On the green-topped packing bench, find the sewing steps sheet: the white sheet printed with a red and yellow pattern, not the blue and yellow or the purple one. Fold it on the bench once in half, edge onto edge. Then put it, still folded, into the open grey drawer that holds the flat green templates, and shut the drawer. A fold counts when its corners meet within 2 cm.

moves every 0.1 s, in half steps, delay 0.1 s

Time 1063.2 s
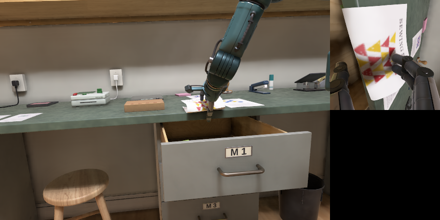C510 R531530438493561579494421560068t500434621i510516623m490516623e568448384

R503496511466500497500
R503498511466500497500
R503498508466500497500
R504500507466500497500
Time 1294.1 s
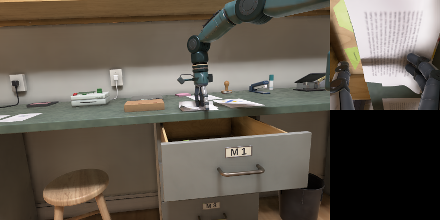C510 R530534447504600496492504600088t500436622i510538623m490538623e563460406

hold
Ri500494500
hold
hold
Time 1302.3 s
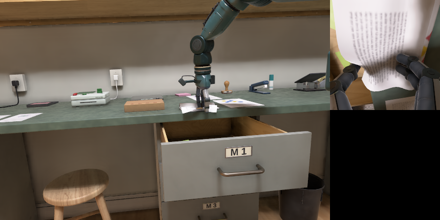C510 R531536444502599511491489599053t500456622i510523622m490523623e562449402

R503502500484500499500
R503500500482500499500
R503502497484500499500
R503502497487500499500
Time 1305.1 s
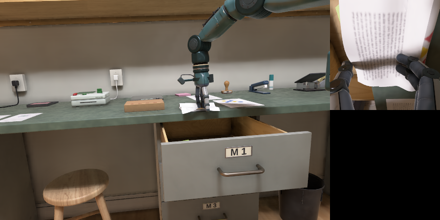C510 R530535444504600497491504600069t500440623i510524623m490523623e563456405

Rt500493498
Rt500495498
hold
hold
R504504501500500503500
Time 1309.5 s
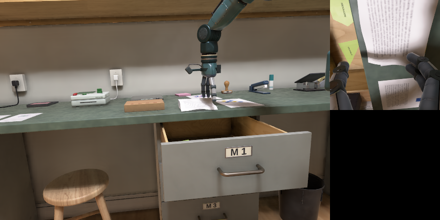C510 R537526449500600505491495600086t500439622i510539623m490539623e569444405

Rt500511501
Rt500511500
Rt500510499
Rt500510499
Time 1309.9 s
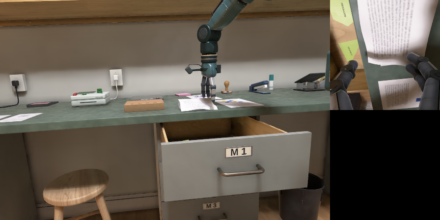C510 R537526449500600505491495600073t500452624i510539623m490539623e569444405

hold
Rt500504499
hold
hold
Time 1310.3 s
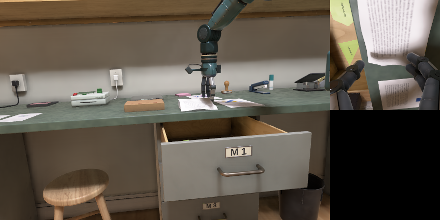C510 R537526449500600505491495600063t500462622i510539623m490539623e569444405

R503502500508500500500
R503504503516500501500
R503506503521500502500
R504508504525500500500
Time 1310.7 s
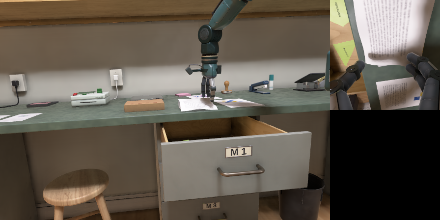C510 R537527449499599513491487599063t500462622i510539623m490539623e569442403

R503510506528500500500
R503510506527500502500
R503512503518500501500
R503516500511500500500
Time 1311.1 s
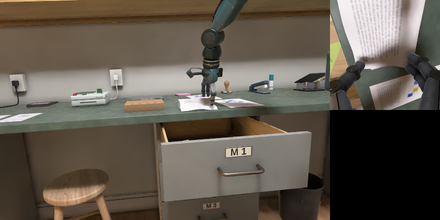C510 R537529451498595532491468594063t500462622i510539623m490539623e567439399

R503516500
R501512499
R501508499
R501506499
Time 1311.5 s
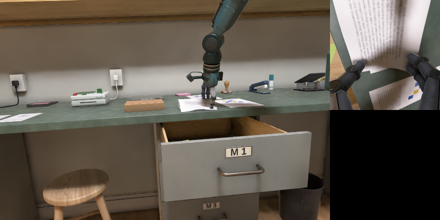C510 R537531452499594535492466593063t500462622i510539623m490539623e566440399

hold
hold
hold
R503504500497500500500
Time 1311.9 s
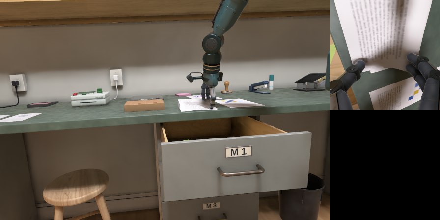C510 R537532451499594534492466593062t500462622i510539623m490539623e565440399

R503506500493500499500
R504508501489500497500
R503508503486500500500
R503508503486500500500
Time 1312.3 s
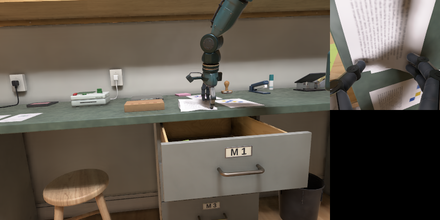C510 R537532452500596528491472596062t500463622i510539623m490539623e566442401

R501508501484500499500
R501508501484500499500
R501508501484500499500
R501508499486500500500
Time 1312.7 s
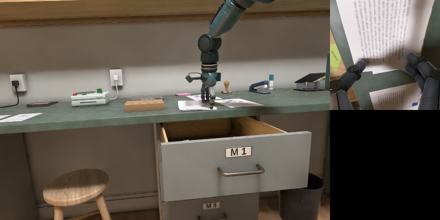C510 R537533452501599517491483598061t500463622i510538623m490538623e567446404

R501506499490500501500
hold
R503504497
hold
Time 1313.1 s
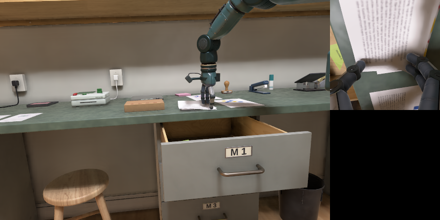C510 R537534453501599511491489599061t500463622i510538623m490539623e568450406

hold
R503504497494500500500
R503504497490500499500
R503504500486500497500
R501504499484500499500
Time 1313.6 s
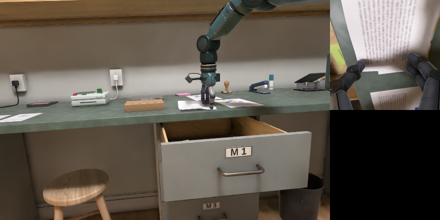C510 R537534452501600508491492599062t500462622i510539623m490539623e568452407

R501504499483500500500
R503502497483500500500
R504502490489500500500
R504504484
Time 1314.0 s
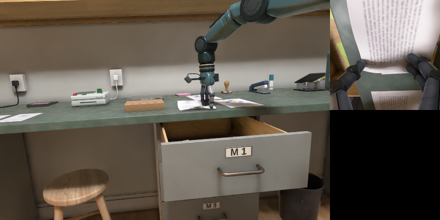C510 R537534452502600496491505600063t500462622i510539623m490539623e568461410

R504506484
R504506487
hold
hold
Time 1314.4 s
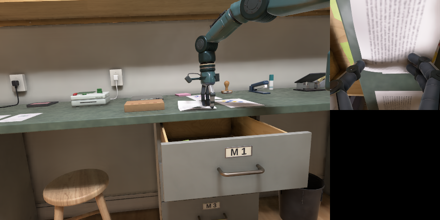C510 R537534450502600494491506599064t500462622i510541623m490540623e568458410

hold
Rt500516500
Rt500518500
hold
hold
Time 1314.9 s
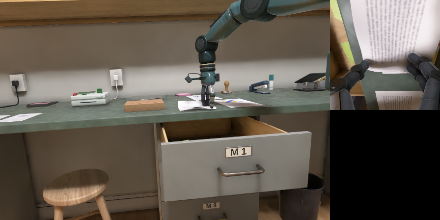C510 R537534450502600494491506599050t500476622i510541623m490540623e568458410

hold
hold
hold
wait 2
R503506494503500500500
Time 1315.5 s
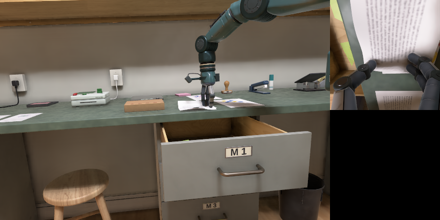C510 R537534450502600494491506599046t500480622i510541623m490540623e568458410

R503508494508500500500
R503508494514500500500
R503506494518500501500
R503502494521500502500
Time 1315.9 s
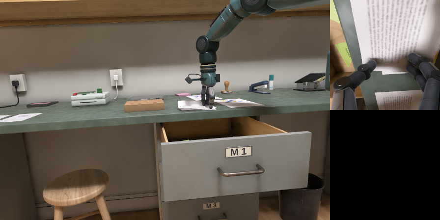C510 R537535450501600505492495600045t500480622i510540623m490539623e568451407

R503502494521500502500
R501502493521500502500
R501502493524498502500
R503502494524498502500
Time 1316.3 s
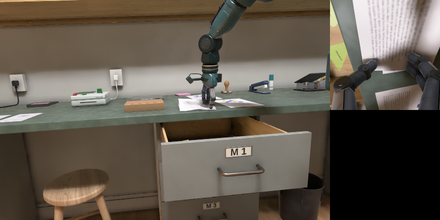C510 R538534449500598519492482598044t500481621i510539623m490539623e567446404

R503502494521500502500
R503502494518500501500t500498501
R503502494513500501500
R501502499497500500500
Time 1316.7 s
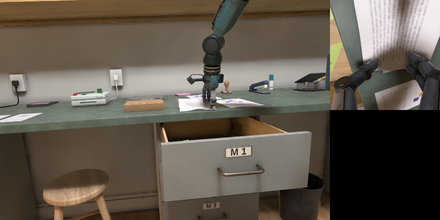C510 R538534449499595532491468594043t500482621i510539623m490539623e565441400

hold
R501502499497500500500
hold
hold
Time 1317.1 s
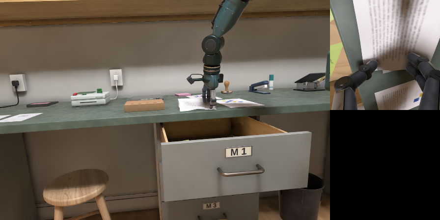C510 R538534449500595530491470595043t500482621i510539623m490539623e565441400

hold
hold
R504504499504500501500
R503504497510500501500
R501506499510498501500
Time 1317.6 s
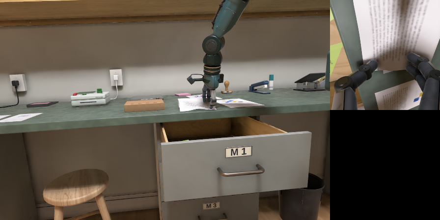C510 R538534449499595532492468594043t500482621i510539623m490539623e565441400

R501506499507498501500
R501506499
hold
hold
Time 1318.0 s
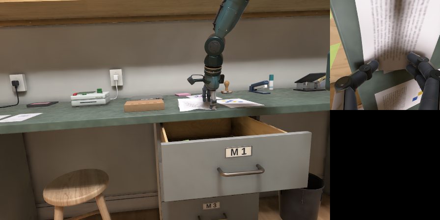C510 R538534449498593536491464593042t500483621i510539623m490539623e565440399

hold
Ri500511500m500511500
Ri500507501m500507501
Ri500507501m500507501
Ri500505501m500505501
Ri500506501m500506501
Ri500506500m500506500
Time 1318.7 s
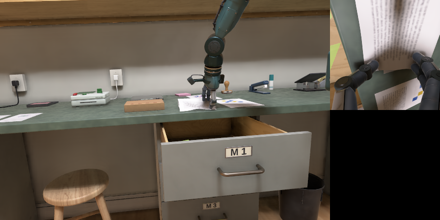C510 R538534449498593536491464593051t500483621i510548624m490548624e565440399

Ri500507500m500507500
Ri500507499m500507499
Ri500507499m500507499
Ri500506499m500506499
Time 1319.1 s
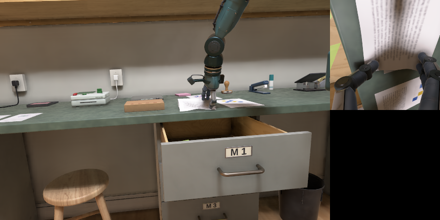C510 R538534449498593536491464593059t500484621i510557624m490557624e565440399

Ri500504499m500504499
hold
hold
R503504500497500500500
R503506503490500499500
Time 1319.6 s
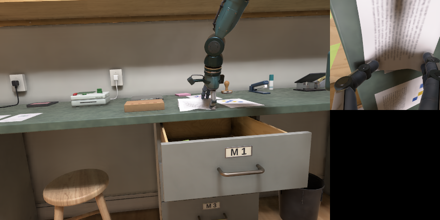C510 R538534449498594535491465593065t500484621i510563623m490563623e565440399

R503506503484500499500
R503506503482502499500
R501508504479502498500
R501508501479500498500
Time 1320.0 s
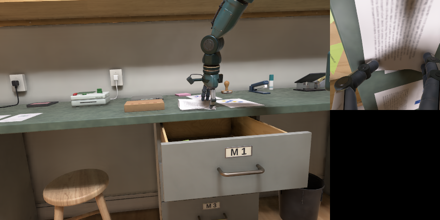C510 R538534450500598522492479597065t500484621i510563623m490563623e567444403

R501508501483498500500
R501506501489500500500
R501506499494500500500
hold
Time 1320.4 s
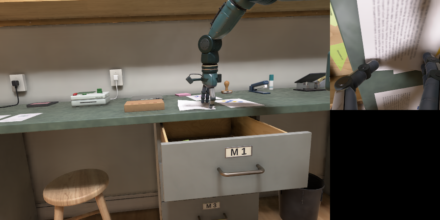C510 R538535450501599513491487599065t500484621i510563623m490563623e567447405

hold
R501506499494500500500
R503506500490500499500
R501508501487500499500
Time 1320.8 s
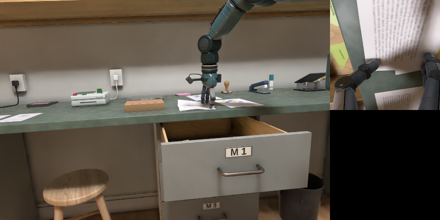C510 R538535450501600510491490599065t500484621i510563623m490563623e567448406

R503508500487500499500
R501508499492500500500
R501506499494500500500
hold
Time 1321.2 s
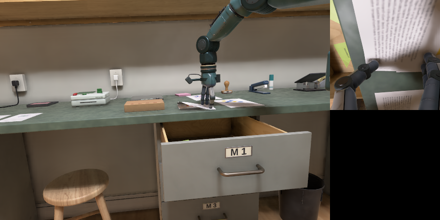C510 R537535450501600502491498600066t500483621i510564623m490563623e568453408

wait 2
Ri500496500m500497499
Rm500496500
Ri500495500m500495500
Ri500493501m500492501
Ri500491501m500492500
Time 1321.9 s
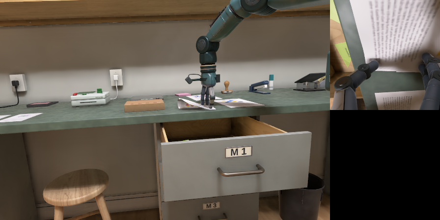C510 R537535450501600501491499600061t500483621i510560623m490558623e568454408

Ri500491501m500492500
Ri500491501m500492500
Ri500492500
hold
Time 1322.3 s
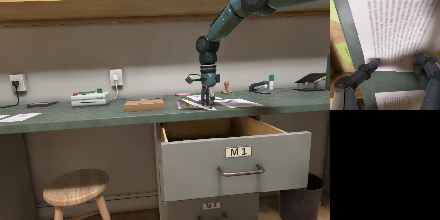C510 R537535450501600501491499600053t500483621i510552623m490549623e568454408

hold
hold
R503506497503500500500
R503506497506500500500
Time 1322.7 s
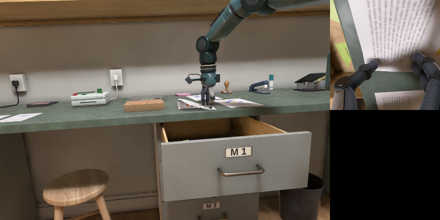C510 R537535450501600501491499600051t500482621i510548623m490547623e568453408

R503506497507500501500
hold
R501506499503500500500
hold
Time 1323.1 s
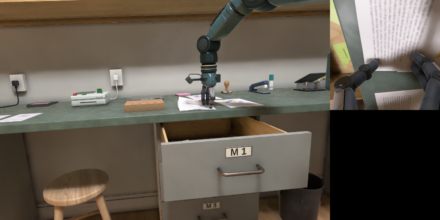C510 R537535450501600505491495599050t500483621i510547623m490546623e568451407

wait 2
Ri500504501m500505501
hold
Ri500505501m500506501
Ri500505500m500506500
